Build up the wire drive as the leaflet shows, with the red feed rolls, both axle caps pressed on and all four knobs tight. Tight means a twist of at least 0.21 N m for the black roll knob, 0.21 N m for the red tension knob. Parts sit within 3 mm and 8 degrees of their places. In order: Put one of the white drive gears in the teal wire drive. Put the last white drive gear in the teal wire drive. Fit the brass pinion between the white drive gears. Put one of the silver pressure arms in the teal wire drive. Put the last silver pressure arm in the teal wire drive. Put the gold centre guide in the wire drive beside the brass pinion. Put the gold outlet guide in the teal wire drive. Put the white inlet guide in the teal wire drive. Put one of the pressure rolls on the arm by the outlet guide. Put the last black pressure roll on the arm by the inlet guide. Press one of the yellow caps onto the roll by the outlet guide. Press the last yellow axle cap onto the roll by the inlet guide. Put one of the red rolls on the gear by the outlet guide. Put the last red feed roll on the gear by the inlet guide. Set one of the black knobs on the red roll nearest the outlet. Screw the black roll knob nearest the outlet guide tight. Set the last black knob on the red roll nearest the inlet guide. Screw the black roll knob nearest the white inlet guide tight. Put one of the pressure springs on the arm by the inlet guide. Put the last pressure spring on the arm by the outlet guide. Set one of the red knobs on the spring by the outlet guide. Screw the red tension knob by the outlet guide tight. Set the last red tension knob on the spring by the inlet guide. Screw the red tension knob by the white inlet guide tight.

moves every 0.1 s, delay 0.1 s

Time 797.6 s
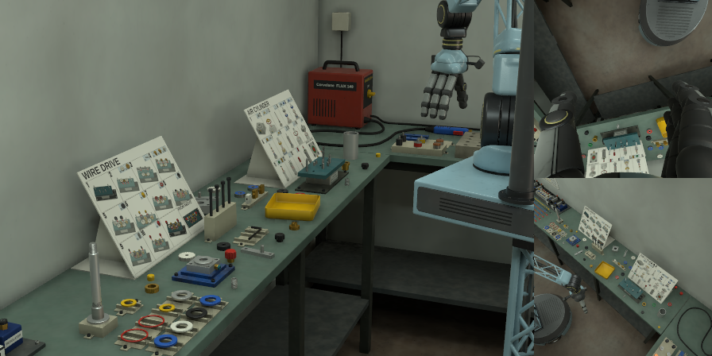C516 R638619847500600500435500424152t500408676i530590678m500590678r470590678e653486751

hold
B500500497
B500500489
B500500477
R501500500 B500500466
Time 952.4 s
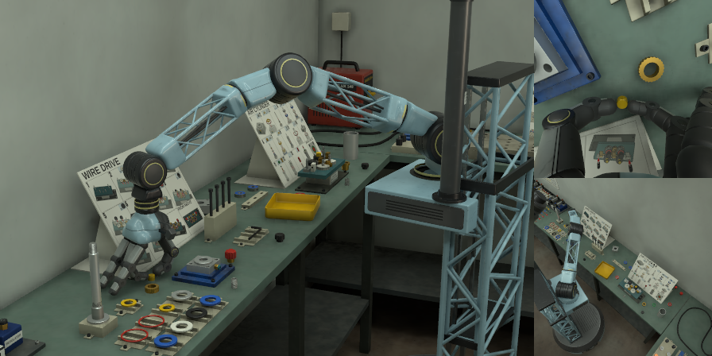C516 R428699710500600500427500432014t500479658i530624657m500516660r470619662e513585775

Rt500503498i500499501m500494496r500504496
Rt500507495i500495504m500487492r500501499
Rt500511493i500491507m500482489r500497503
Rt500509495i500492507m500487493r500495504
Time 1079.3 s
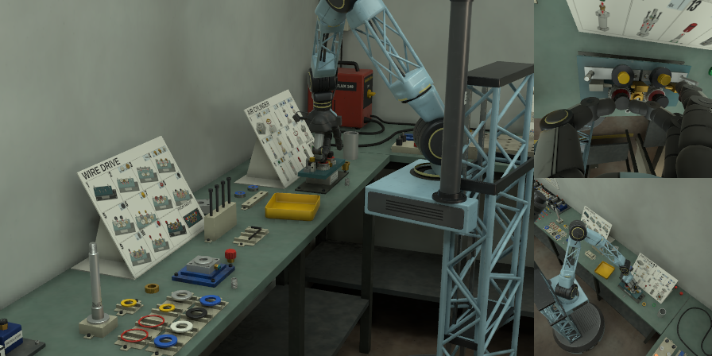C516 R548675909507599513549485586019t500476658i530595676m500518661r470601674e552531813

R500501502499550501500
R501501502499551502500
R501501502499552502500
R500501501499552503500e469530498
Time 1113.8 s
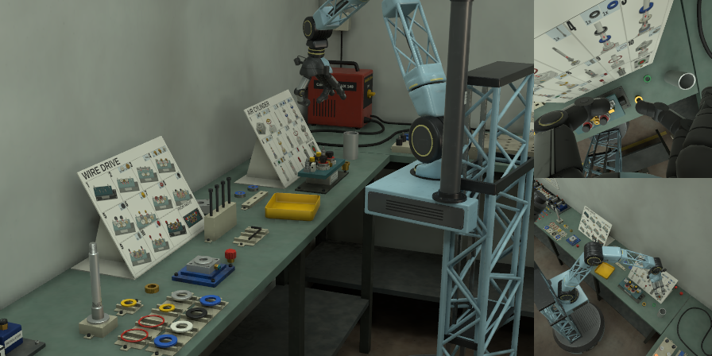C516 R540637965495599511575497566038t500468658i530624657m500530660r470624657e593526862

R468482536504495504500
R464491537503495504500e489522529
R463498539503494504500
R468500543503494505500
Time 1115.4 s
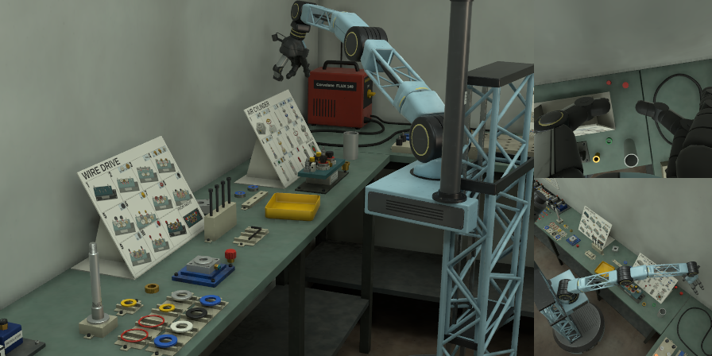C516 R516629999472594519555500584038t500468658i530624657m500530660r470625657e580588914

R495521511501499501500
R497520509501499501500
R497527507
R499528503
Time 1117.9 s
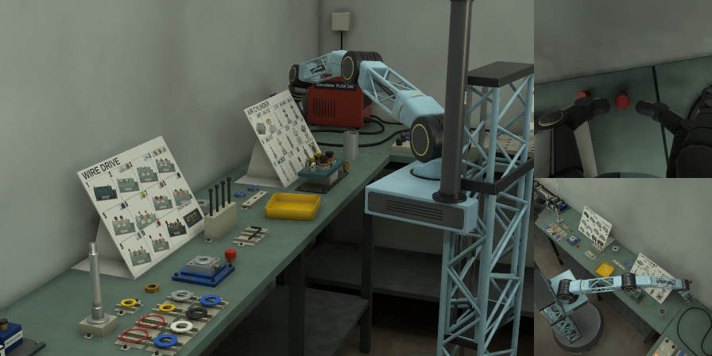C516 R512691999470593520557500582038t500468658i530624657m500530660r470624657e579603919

R501511500
R500509500
R500505500
hold
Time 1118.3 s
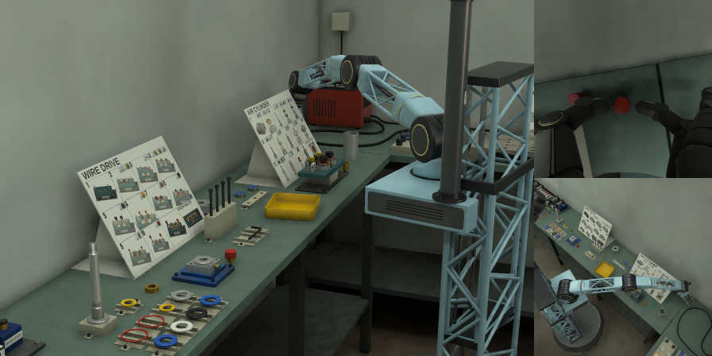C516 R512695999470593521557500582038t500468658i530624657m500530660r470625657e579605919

hold
hold
Rt500505500m500497500
Rt500506500m500495500
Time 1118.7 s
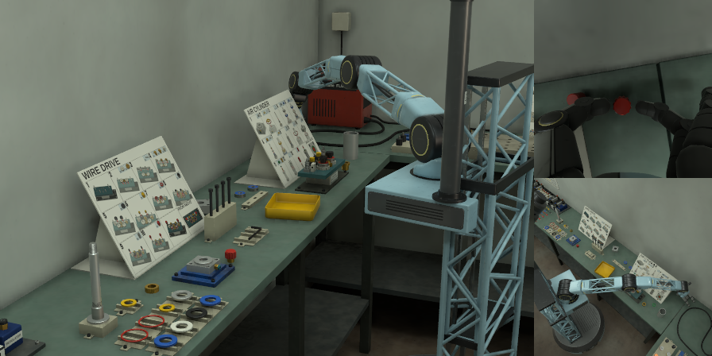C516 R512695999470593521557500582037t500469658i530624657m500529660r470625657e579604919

hold
Rt500504500m500495500
Rm500495500
Rt500502500
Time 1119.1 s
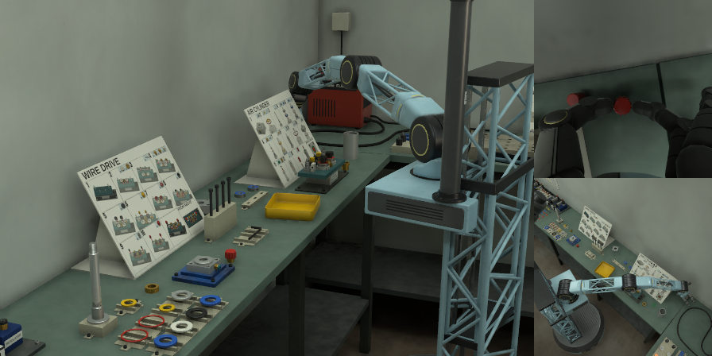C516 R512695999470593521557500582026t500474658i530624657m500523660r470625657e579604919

Rt500503500m500495500
Rt500502498i500498502m500494497r500497502
Rt500507496i500493506m500487493r500493506
Rt500511493m500481489r500493506
R500500500i500492506r500492506
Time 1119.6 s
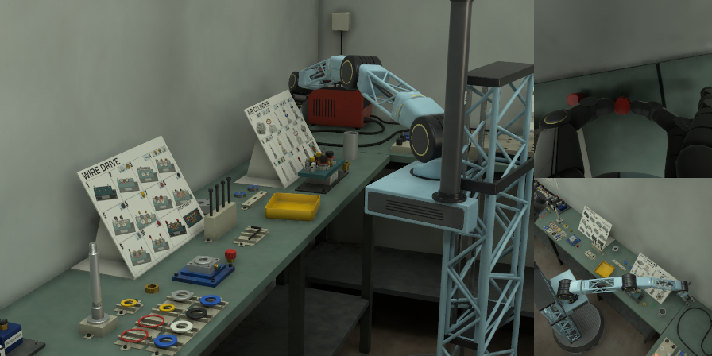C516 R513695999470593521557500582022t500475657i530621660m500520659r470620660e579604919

Rt500513494i500492506m500480490r500492506
Ri500492506r500492506
Rt500513494i500492505m500479490r500492505
Rt500514493i500492505m500478489r500492505
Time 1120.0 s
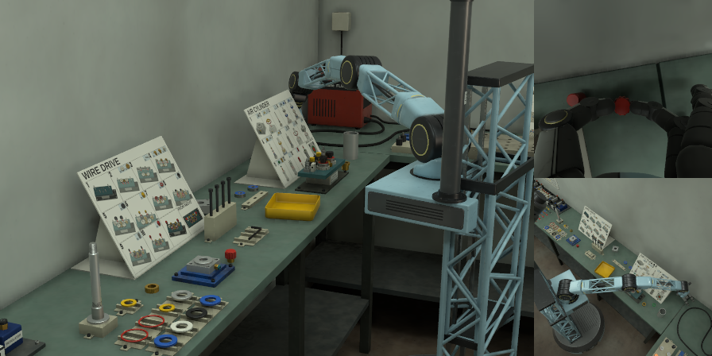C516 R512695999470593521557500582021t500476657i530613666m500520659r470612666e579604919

R501497500i500492505r500492505
R501493499i500492505m500478488r500492505
R506487499i500492504r500492504
R513483499
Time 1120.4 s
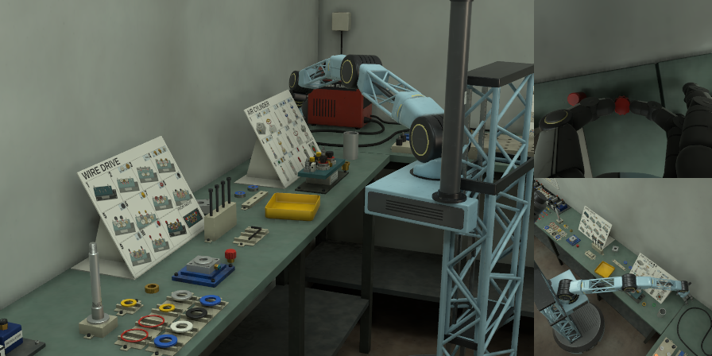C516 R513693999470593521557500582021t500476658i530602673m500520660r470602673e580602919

R521480500r500496502
R527478499i500496501r500497501
R531475498
R532473496
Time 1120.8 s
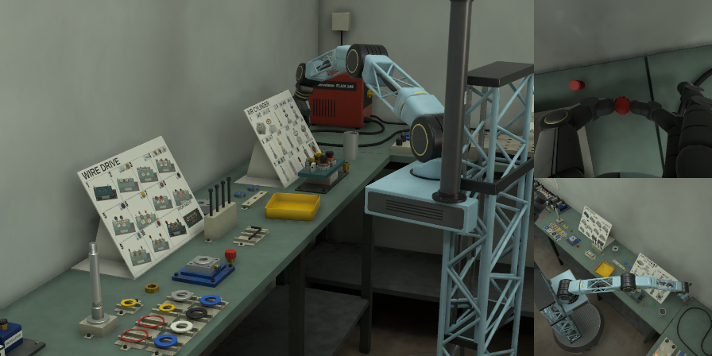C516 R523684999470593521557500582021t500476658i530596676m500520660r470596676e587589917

R533471494e524468494
R535468490e526464491
R538465486
R538465482
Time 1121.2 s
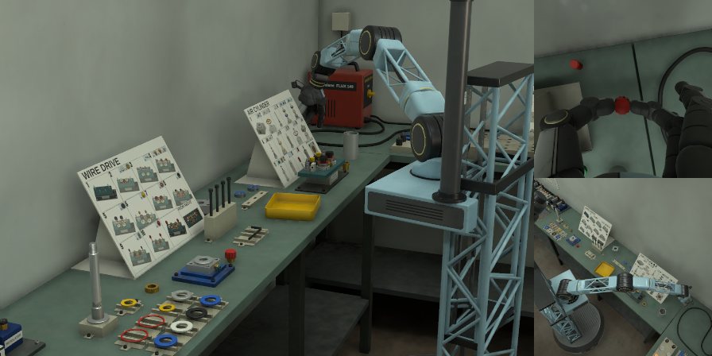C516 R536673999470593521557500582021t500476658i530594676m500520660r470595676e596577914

R537471479
R536477476499499500500
R530484475499494499500
R520491477499488499500
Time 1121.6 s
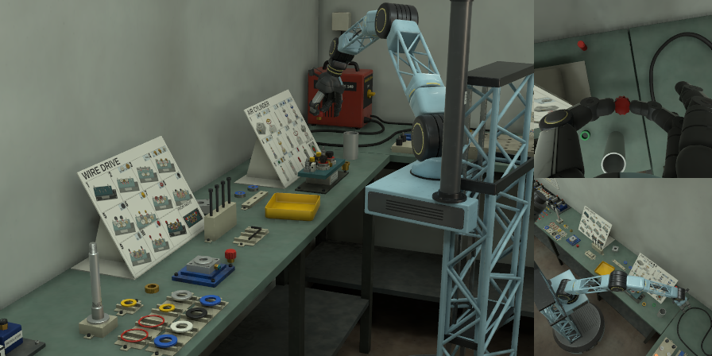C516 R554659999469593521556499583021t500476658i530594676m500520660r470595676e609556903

R513498481498481500500
R512501482498474500500
R513501481499469500500
R513501479499468500500
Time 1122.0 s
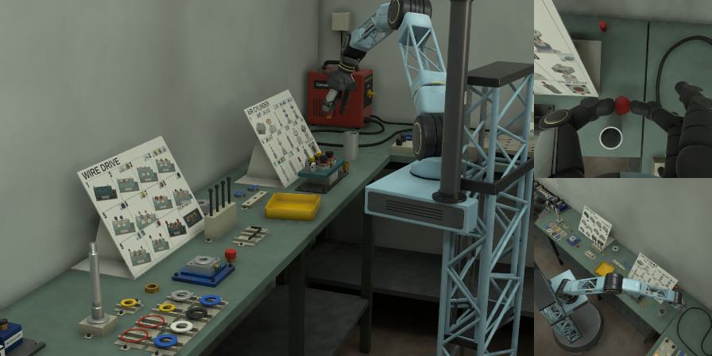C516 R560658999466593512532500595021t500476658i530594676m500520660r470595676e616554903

R513501477499468500500
R512500476499467500500
R510500475499467500500e515507506
R508500474499468500500e512507505
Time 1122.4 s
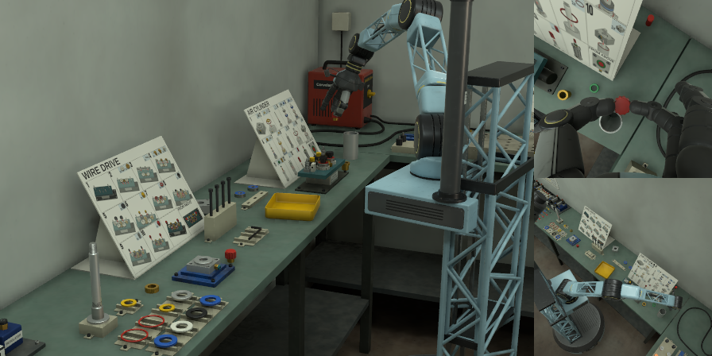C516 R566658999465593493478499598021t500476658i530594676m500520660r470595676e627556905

R505501473499468499500e507506504
R502501472499468499500e502504503
R500501472498468499500
R498501472498468500500
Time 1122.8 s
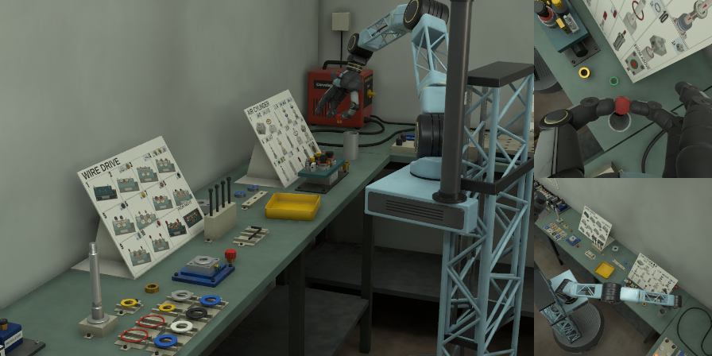C516 R568658993471593479440499580021t500476658i530594676m500520660r470595676e629557905

R496501471499468500500
R497500471499468499500
R496500470499468499500
R496500471499468499500
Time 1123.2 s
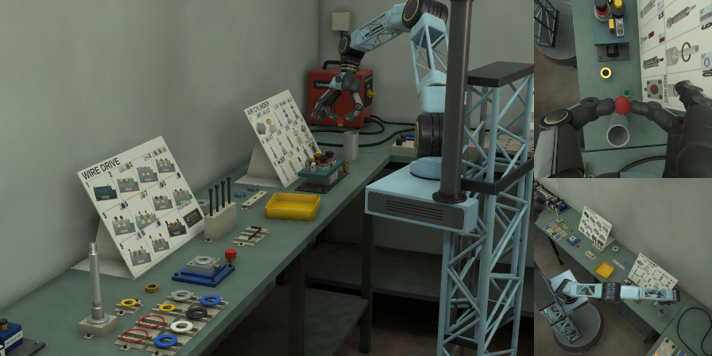C516 R567658980484593468410500543021t500476658i530594676m500520660r470595676e627556904

R496500470499468500500
R496500470500468500500e497492494
R495500471500468499500
R494499473500468499500
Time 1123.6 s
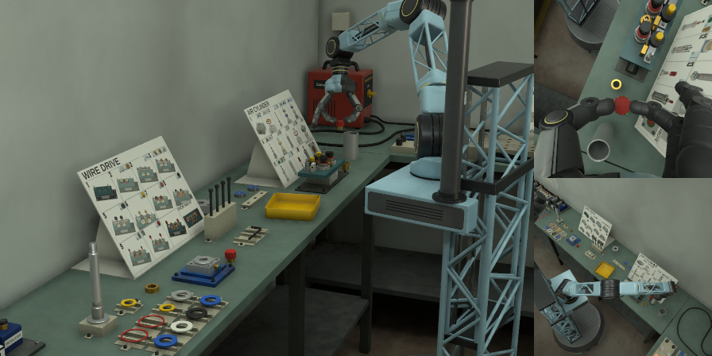C516 R566658966501593464400499496021t500476658i530594676m500520660r470595676e626552901

R491499474499469499500
R489500475499469499500
R486500476500469500500
R481499477500469500500e490494494
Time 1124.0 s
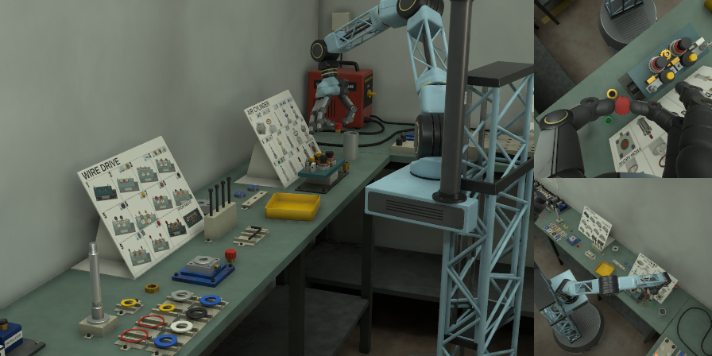C516 R563658955518593469414500449021t500476658i530594676m500520660r470595676e622548897

R478499479500469499500e489497496
R479501483500469499500
R481503484500472500500
R484506484500476500500
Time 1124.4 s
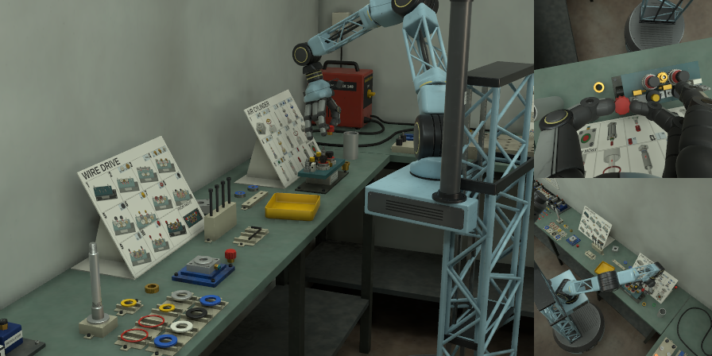C516 R555658946531593481447501415021t500476658i530594676m500520660r470595676e617546895

R490510488500483500500
R495513493500492500500
R499511498
hold
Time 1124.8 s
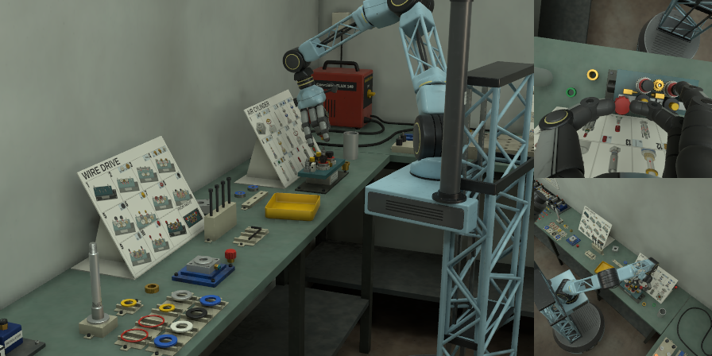C516 R550663941535593490471501404021t500476658i530594676m500520660r470595676e614546894

hold
hold
hold
hold
R500504500500500501500
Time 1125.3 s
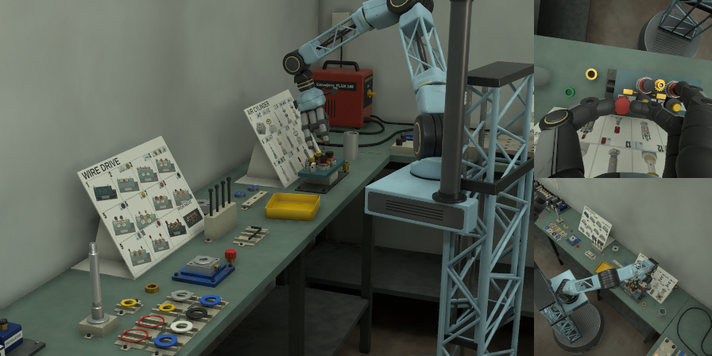C516 R550664941535593490471500404021t500476658i530594676m500520660r470595676e614546895

R501508500
R501510500
R500510499501500500500
R500509499
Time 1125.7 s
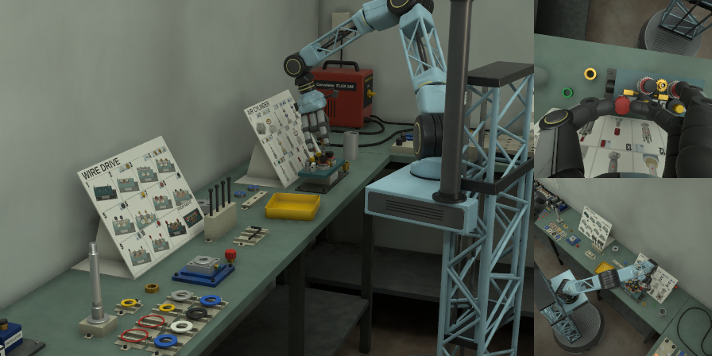C516 R550667941534593490471500404021t500476658i530594676m500520660r470595676e614547896

R500506499
R500503500
hold
hold
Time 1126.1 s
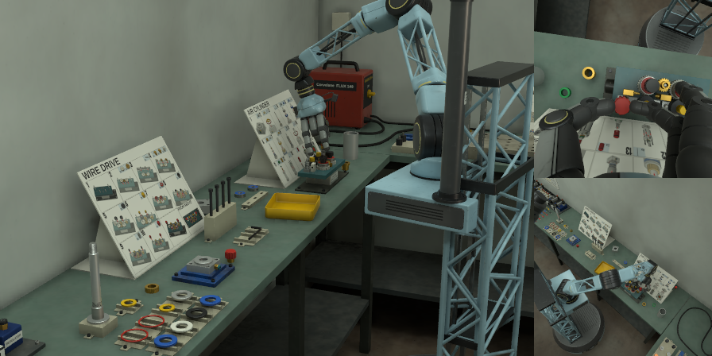C516 R550669941534594491471501404022t500475658i530594676m500521660r470595676e613547896

Rt500507497m500488494
Rt500499500m500499500
Rm500501500
Rt500499500
Rt500499500m500501500
Rt500498500i500502499m500501500r500502499
Rt500494500i500506498m500505500r500505498
Rt500493500i500517491m500507500r500517491
Rt500496500i500520489r500520488
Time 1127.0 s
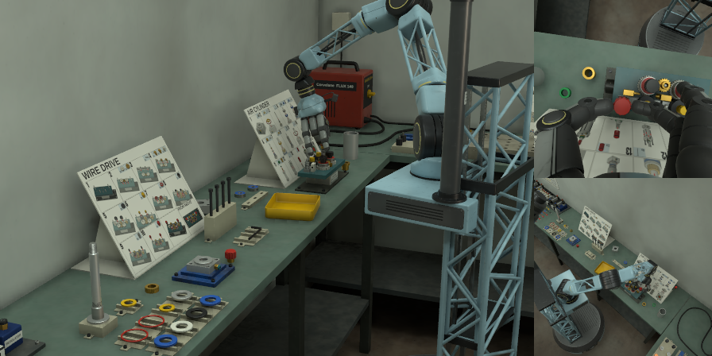C516 R550670941534594491471501404032t500471658i530601673m500526660r470601673e613547896

Rt500499500i500519488m500502500r500519488
Rt500501500i500514490r500514490
Ri500509493r500509493
R500500500499500503500i500506495r500505496
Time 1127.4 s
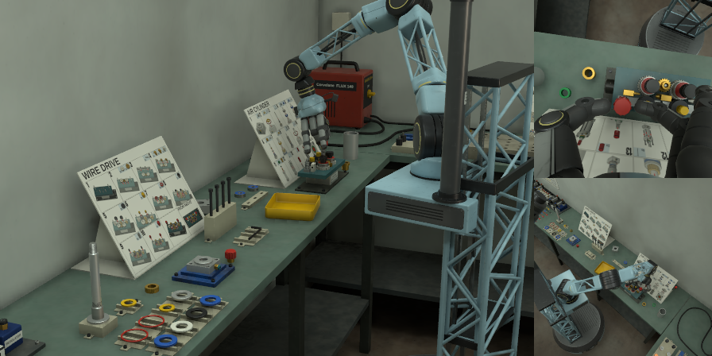C516 R550670941534594491471501404035t500470657i530621660m500528660r470622659e613547896

R500500500498500507500
R501500500496501512500r500502498
R501501500495502516500e537502504
R501502501494502518500
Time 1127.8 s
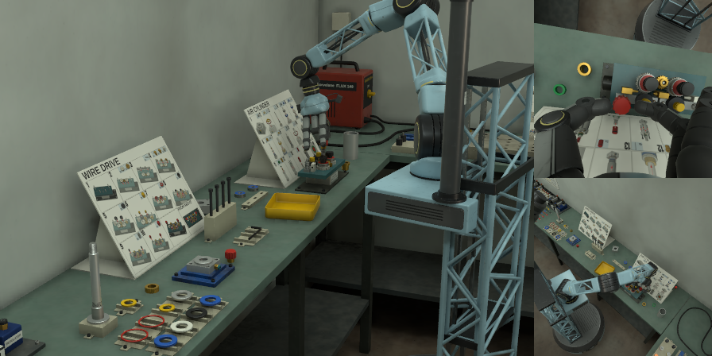C516 R550670941519597485470491405035t500470658i530624657m500528660r470624657e623547897

R501502501494502518500
R500501500495502516500
R500500500496501513500
R500500500497500508500t500503500m500496500
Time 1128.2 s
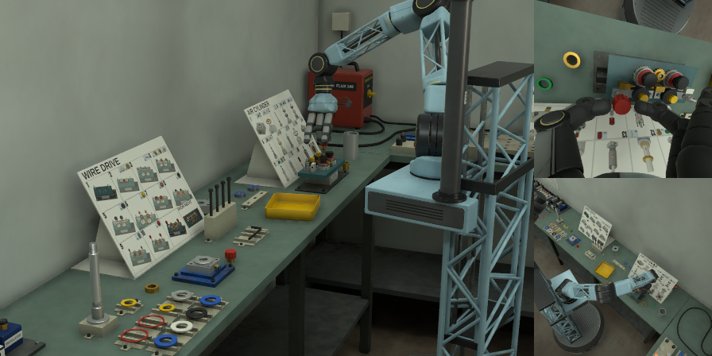C516 R550670941498598479471479407035t500470658i530624657m500528660r470625657e635549898

Rt500505500m500495500
R500501499500501501500m500495500
R500500500t500504500m500495500
Rt500498500m500495500
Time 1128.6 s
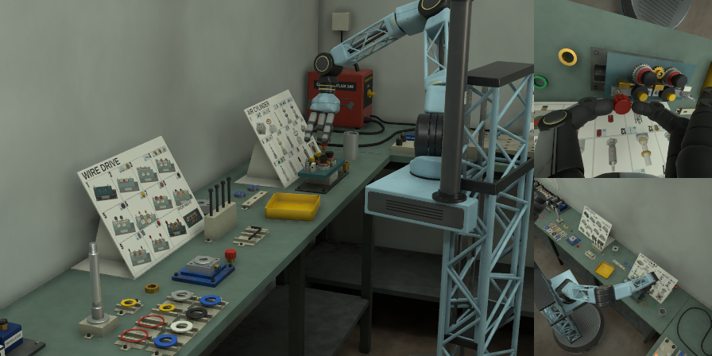C516 R550670941493597478472476407026t500473658i530624657m500523660r470625657e640551899

Rt500499500m500499500
R500500499t500502498i500499501m500495497r500497503
Rt500506497i500495504m500490494r500493506
Rt500508496i500491508m500487493r500493506
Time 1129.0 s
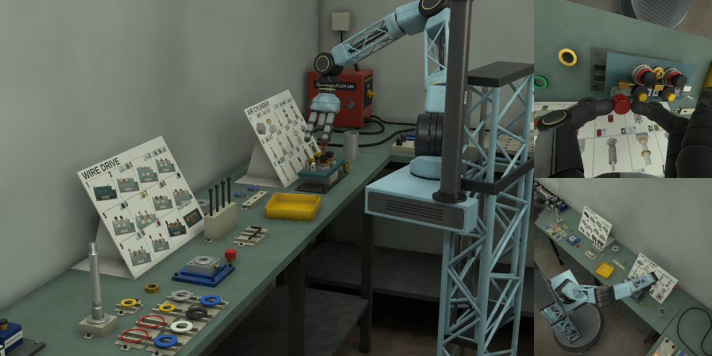C516 R550670941493597477472476407025t500473657i530623659m500521659r470622659e640551898

Rt500507497r500492506
Rt500509497i500492506m500487495r500492506
Ri500492506r500492506
Ri500492505r500492505
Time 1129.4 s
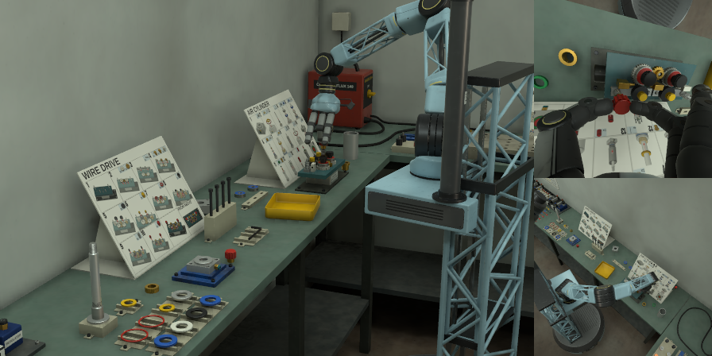C516 R550670941493597478472477407024t500474658i530613667m500520659r470613667e640550898

Ri500492505r500492505
Rt500509496i500495503r500492505
Ri500494503r500492505
hold
